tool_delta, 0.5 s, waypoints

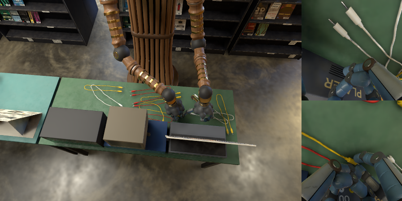R 162 1240 448, 29 95 -11, 92 -31 -26, 0, tips 0 17 153, 19 0 179, 0 -24 111, -20 0 179. L 330 1233 409, 11 95 -28, 23 25 94, 0, tips 0 -14 159, 139 0 161, 0 24 113, -20 0 179. Base. Camera 2061, -2 91 41, 100 3 0

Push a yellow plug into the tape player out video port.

R510499499500499500500t500502499i500500500m500499502r500500500 L484497484500500500500t500496497i502500499m500502501r500500500 B500500500
